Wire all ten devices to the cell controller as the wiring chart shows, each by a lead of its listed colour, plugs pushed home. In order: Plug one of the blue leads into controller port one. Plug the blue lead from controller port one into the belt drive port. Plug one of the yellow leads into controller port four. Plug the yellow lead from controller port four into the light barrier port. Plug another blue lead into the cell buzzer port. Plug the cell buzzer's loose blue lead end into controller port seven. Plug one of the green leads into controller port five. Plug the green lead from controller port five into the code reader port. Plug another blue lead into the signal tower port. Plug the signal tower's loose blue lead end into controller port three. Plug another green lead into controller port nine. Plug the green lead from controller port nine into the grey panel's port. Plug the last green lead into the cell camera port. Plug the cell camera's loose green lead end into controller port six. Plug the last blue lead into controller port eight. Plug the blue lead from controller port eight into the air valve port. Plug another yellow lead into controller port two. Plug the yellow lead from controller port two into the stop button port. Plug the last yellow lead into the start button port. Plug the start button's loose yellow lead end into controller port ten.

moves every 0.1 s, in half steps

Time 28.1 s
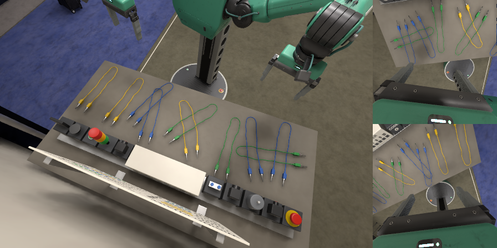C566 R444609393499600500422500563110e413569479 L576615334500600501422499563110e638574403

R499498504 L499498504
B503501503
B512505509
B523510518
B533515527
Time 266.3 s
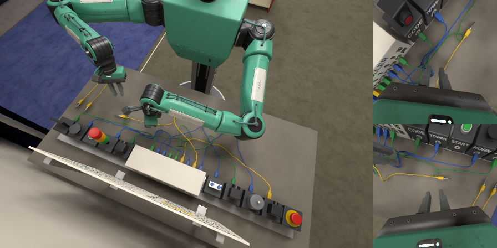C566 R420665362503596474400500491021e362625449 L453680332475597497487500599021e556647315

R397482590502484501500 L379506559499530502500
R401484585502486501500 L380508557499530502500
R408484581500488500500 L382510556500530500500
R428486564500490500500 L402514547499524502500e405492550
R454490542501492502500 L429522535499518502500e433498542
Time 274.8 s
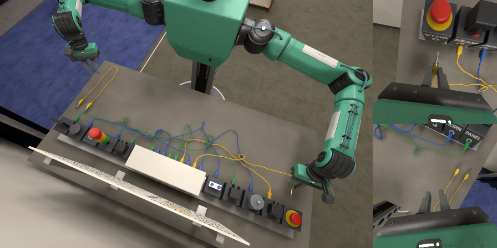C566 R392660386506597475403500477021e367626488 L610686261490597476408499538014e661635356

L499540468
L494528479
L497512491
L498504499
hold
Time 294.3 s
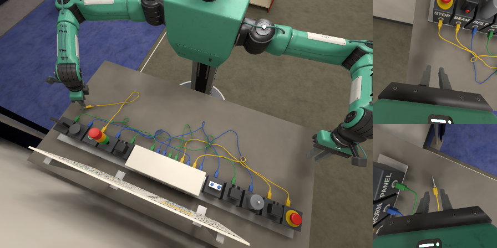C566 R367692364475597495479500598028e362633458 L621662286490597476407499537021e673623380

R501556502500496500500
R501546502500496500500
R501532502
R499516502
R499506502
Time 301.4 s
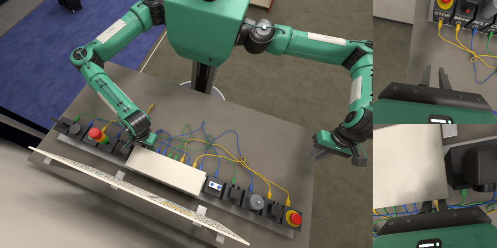C566 R453692305494599487407500536014e395638383 L621662286490597476407499537021e673623379

R491504483
R493504489
R496504499
R498504499
hold
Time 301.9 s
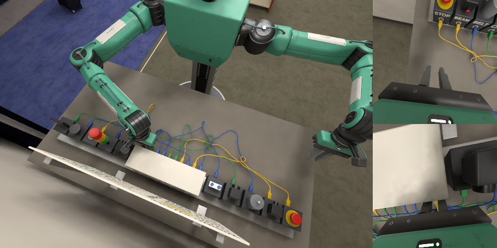C566 R453692305494599485407500536014e395638383 L621662286490597476407499537021e673623380

hold
R494504492
R492504485
R489504480
R489504476
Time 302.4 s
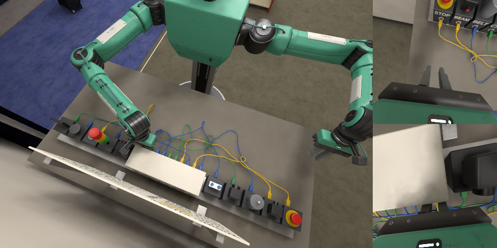C566 R452692303494599486407500536014e396639383 L622662287490597476407499537021e673623380

R489504480
R492504485
R496504493
R498504501
R499504504
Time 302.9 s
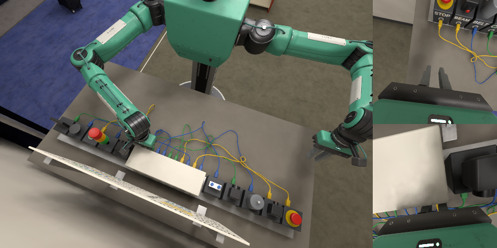C566 R452692303494599485407500536014e396639382 L621662286490597476407499537021e673623380

hold
hold
hold
R499498502500500500500
hold
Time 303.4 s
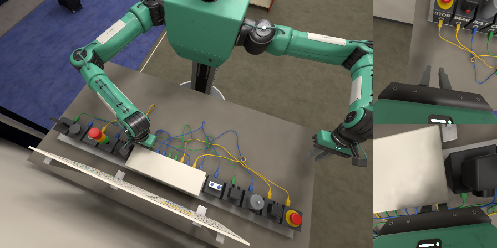C566 R452692303494599485407500536014e395639383 L622662286490597476407499537021e673623380

hold
hold
R499498504498500499510
R499498504498500499507
hold
R500500506495500503500
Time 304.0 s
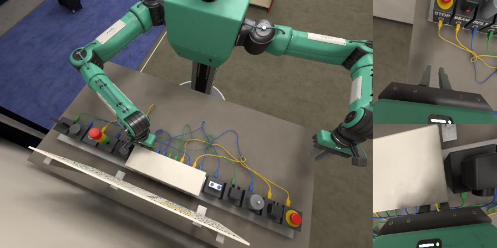C566 R452692303494599485407500536021e395639383 L621662286490597476407499537021e673623380

R503502511491500503500
R506498514488500505500
R505496516488500505500
R502496513
hold
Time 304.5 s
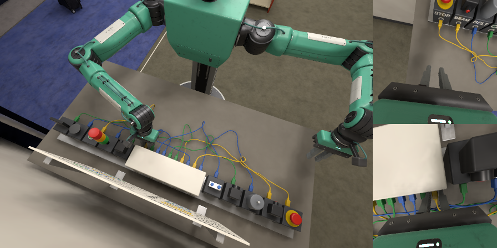C566 R453692306490597476407500536021e393639385 L622662286490597476407499537021e673623380

R499498502498500499500
hold
hold
R499498502500500500479
hold
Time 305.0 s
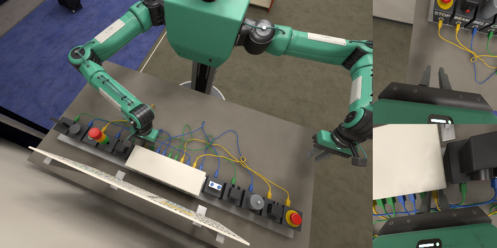C566 R453692306491597476407500537014e393639385 L621662286490597476407499537021e673623380

hold
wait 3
R498498499
R495498494
R493498488
R493500483
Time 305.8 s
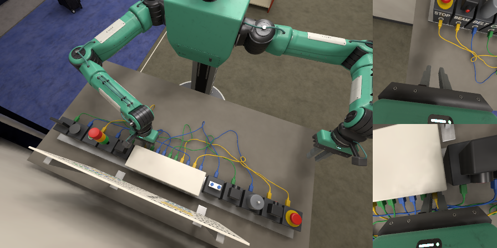C566 R453692305491597477407500536014e393639385 L622662287490597476407499537021e673623380

R491500483
R491500483
hold
R491500487
R495500494
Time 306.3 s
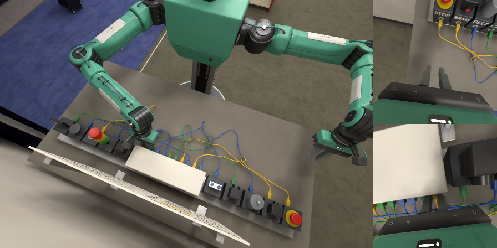C566 R453692305491597478407500536014e394639384 L622662287490597476407499537021e673623380

R497500497
hold
hold
R499498502500500500500
hold
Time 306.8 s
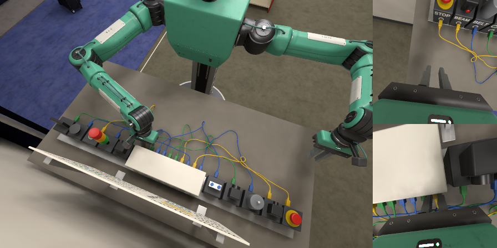C566 R453692305491597477407499537014e393639385 L622662286490597476407499537021e673623380

hold
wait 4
R499498504
hold
R499498504500500500510
R499498504500500500507
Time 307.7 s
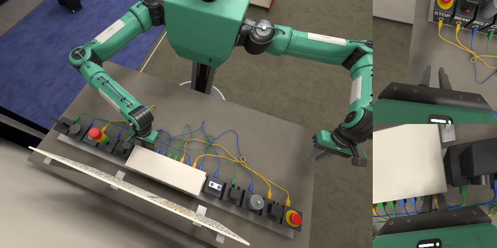C566 R453692305491597477407500536023e393639385 L622662286490597476407499537021e673622380

hold
R499498502
R500496500
R498488499498500499500
R498476501
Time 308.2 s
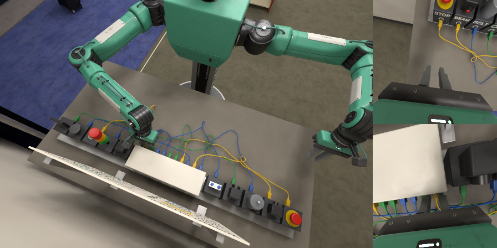C566 R453691305491597477407500536021e393639385 L622662286490597476407499537021e673623380

R500460508498500501500
R505448516
R509440524
R512444535
R515450546
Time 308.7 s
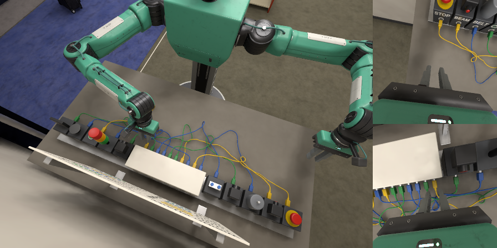C566 R455677311490596476407500536021e392633386 L622662286490597476407499537021e673622380

R516460549e489478509
R512474541
R509486526
R505494512
hold
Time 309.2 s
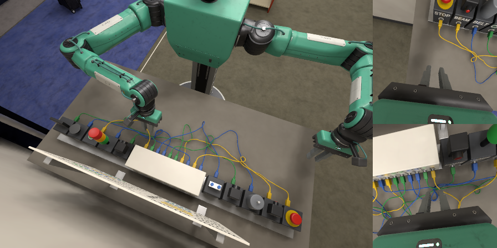C566 R458672318490597476407500536021e390630387 L622662286490597476407499537021e673623380

hold
R500494519500500500540
R502488542500500500540
R502476574500500500540
R505468600501500498538
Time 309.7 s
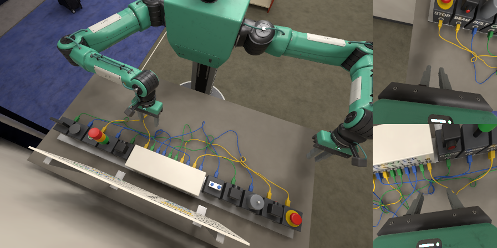C566 R459669329490597476407500536071e387629390 L621662286490597476407499537021e673623380

R509466614e470482535
R508468609500500500500e476480530
R506476583e485484521
R504486554
R501492525
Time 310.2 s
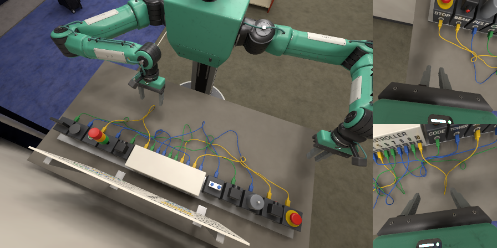C566 R461663351491596475407500536080e381625398 L622662286490597476407499537021e673623380

hold
hold
hold
hold
hold
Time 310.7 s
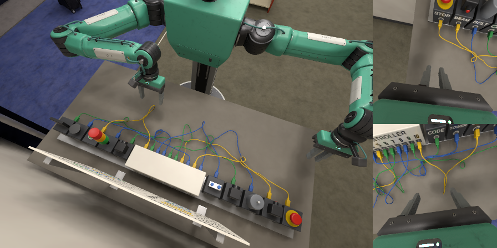C566 R461663351491597476407500536080e381625398 L621662286490597476407499537021e673623380

hold
hold
hold
hold
hold
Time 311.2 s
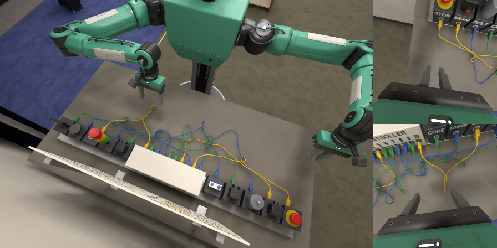C566 R461663351491597476407500536080e381625398 L621662286490597476407499537021e673623380

done
